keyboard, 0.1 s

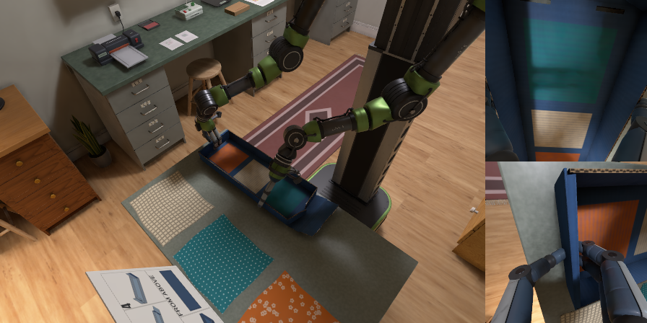R -186 923 877, 21 96 -19, 69 -28 -66, 3, tips 0 -8 141, 12 12 145, -12 12 145. L 75 920 626, -1 100 0, -69 -1 -73, 126, tips 0 104 126, 12 -103 128, -12 -103 128. Base. Camera 950, -5 77 64, 100 7 0

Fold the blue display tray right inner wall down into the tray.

R> i2 j3 x3
